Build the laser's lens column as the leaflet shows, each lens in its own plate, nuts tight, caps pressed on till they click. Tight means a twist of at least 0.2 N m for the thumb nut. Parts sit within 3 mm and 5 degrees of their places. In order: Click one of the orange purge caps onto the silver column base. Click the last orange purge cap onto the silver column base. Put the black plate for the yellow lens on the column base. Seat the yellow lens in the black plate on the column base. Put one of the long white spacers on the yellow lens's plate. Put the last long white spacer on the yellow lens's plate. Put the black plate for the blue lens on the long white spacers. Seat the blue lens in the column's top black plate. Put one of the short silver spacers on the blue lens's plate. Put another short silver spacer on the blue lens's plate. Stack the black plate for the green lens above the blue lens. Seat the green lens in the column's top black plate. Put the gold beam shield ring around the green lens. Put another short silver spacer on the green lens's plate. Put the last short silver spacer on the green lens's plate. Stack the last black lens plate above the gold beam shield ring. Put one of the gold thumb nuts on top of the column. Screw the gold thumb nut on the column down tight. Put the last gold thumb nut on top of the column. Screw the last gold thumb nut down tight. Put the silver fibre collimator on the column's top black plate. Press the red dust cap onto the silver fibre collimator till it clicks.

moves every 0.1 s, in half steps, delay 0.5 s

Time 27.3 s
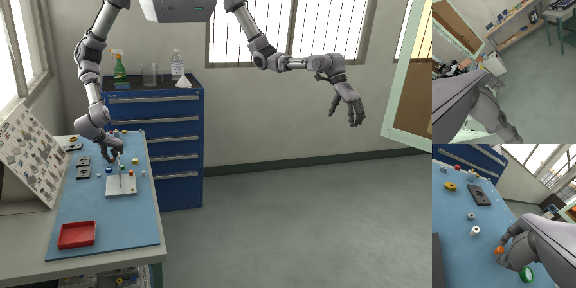C524 R392668581501600503562497578003t513533624i521557625m505544572r489540564l473538557e368563613 L626608563500600500450500587096t515512623i526395624m505394625r484394622l460398603e558565642

R534436467500506500500m500500497r500501497l500501498
R554442447500506500500
R569458433502506499500m500500497r500501498l500501498
R576466426502506499500
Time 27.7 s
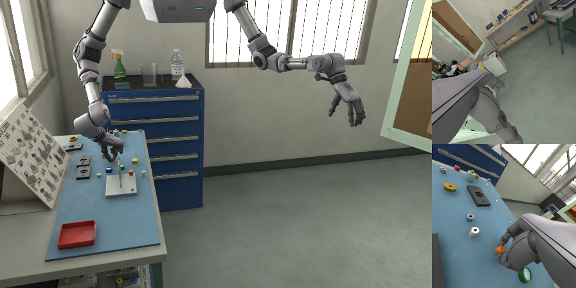C524 R393664580501600503563497578002t513533624i521557625m505544568r489540560l473538555e366562613 L626608564500600500450500587096t515512623i526395624m505394625r484394622l460398603e558565642

R575468427500506500500m500501497r500501498l500501498
R576466426500506500500
R578466425500508500500
R574470426500508500500
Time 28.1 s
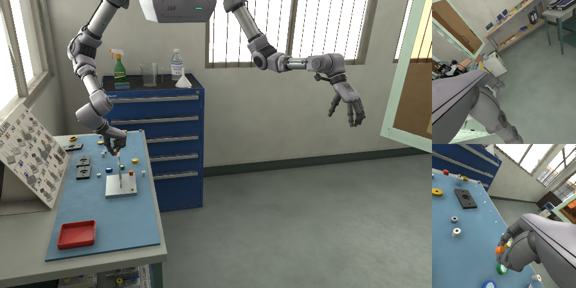C524 R405653569501600503566497575002t513533624i521557625m505544565r488541558l473539553e364561610 L626608563500600500450500587096t515512623i526395624m505394625r484394622l460398603e558565642

R567474423500506500500
R555488411500506500500
R537504401500506500500t506516495r500501500l500501500
R513522397
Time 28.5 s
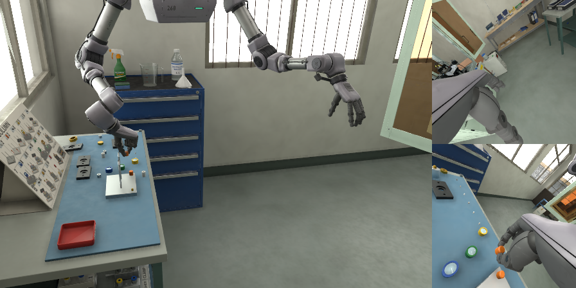C524 R419647555501600503569497572003t513533624i521557625m505545563r488542556l472539551e375569601 L626608563500600500450500587096t515512623i526395624m505394625r484394622l460398603e558565642

R495538406498504501500
R489558422498506501500
R491568444
R495558473497502499500
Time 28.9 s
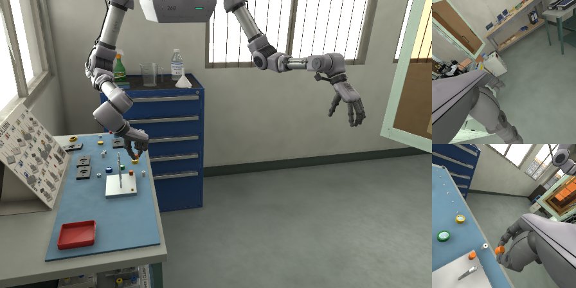C524 R431645534502600503573496569003t514533624i521557625m505545563r488542556l472540551e389573587 L626608563500600500450500587096t515512623i526395624m505394625r484394622l460398603e558565642

R497538492
R497520502
hold
R500500500
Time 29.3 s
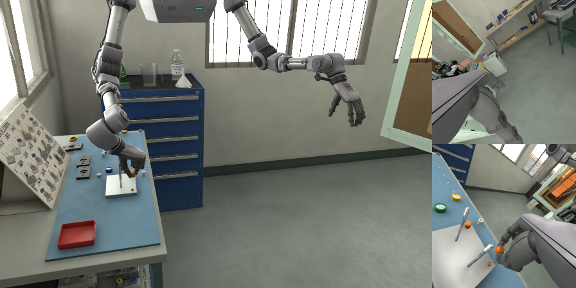C524 R429655520502600504575496567003t515533624i521557625m505545563r488543556l472540551e402571568 L626608563500600500450500587096t515512623i526395624m505394625r484394622l460398603e558565642

hold
hold
hold
hold
